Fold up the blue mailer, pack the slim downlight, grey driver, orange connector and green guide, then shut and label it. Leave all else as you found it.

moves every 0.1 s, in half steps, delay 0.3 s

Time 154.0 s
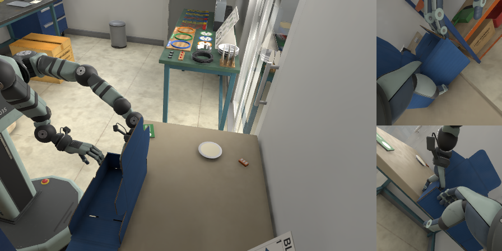C539 R429690419541591494590458487058t512503604i518576605m503570605r489576603e377594408 L459700422501600500514500599004t513471604i518455603m504454604r490454601e409633486

Rm500511501
R504502500m500513500
Rm500514500 L494522506
R502502501m500514500 L494524506
R497502501m500514500 L494528506
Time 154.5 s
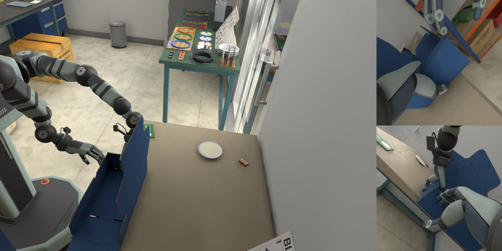C539 R429690419542591494590458487058t512503604i518575605m503570605r489576603e378595408 L459700422501600500514500599004t513471604i518455603m504455604r490454601e409633486

Rm500514499 L494532506
Rm500512499 L494534506t502484494i499505498m500503499
L494536506t500494499i500502500m500501500r500501500
Lt500501500i500499500m500499500r500499500
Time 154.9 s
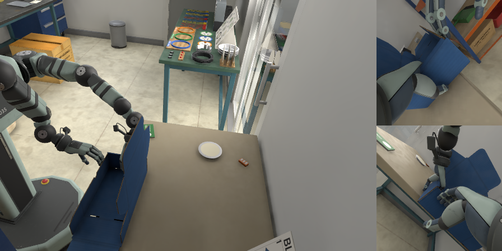C539 R428690419541591494590458487060t512503604i518576605m503575606r489576603e378595408 L459700422501600499514501599004t513472604i518455603m504455604r490454601e409634486

hold
Li500498501m500498501r500498500
Rm500508499 L495536509t500500499i500497501m500497501r500498500
Lt500502499i500495501m500495501r500497500
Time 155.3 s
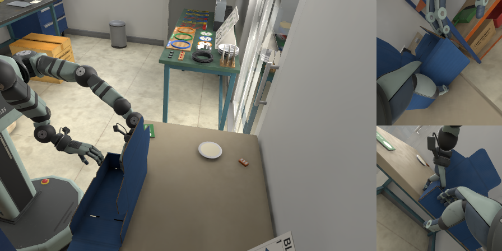C539 R428690419541591494590459487061t512503604i518576605m503577606r489576603e378595408 L459701421501600499514501599006t513474604i518456602m504455603r490454601e409634485

Li501494502
Lt501501500i501494502m500494502
Rm500507499 Li501493503
Lt500500501m500495503
R504496500 L494534506i500488504r500500501
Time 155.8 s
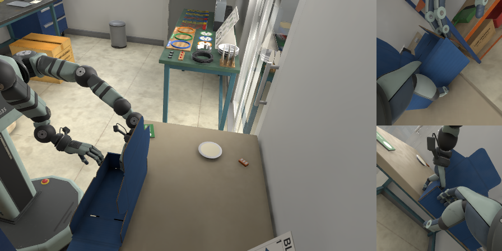C539 R428690419541591494590459487061t512503604i518576605m504577606r489576603e378595408 L459701422501600499514501599009t512475603i518455602m504453602r490450601e409634485

R496486502501498503500m500507499 L494532506t499496501i500490504m500499503r500502501
R491472508501496507500 L494530506t500495501m500500503
R502456513501494514500m500504499 L494526506t500495500i500491503
R520450514501492519500m500495500 L494526506i500494502m500496502r500501500
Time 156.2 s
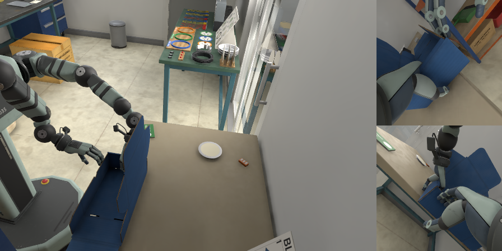C539 R428689420540591494590459487062t512503604i518576605m504579605r489576603e377594407 L459701422501600499514501599009t513475604i518454602m504452603r490450602e409634485

R543460509503486520500m500493501 L494526506t501493497i500497501m500497501
R556482502502480517500
R552504497500482512500 Lt501492497i500499501m500500501r500502500
R534516496499488506500
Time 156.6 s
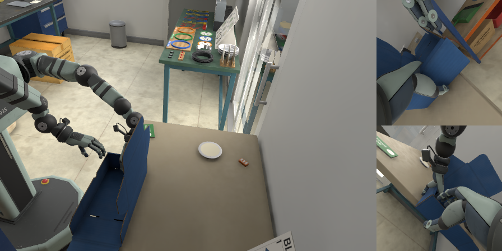C539 R430681422532595496594468491063t512503604i518576605m504580605r489576603e371586400 L459701422501600499514501599008t513473605i518453603m504453603r490452602e409633486

R515520502501494503500
R504516500
R500516500
R498520499
